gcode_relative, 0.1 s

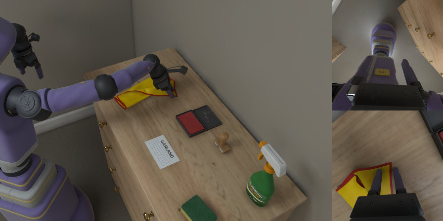R 403 -538 876, 16 -43 -89, -94 -35 0, 26. L 224 -34 988, 0 0 -100, 0 -100 0, 68. Camera -471 -773 1756, 65 19 -74, 30 -95 1

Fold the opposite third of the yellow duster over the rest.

T1 G91 G1 X-0.6 Y0.5 Z0.0 A0.0 B0.0 C0.0 S0.1
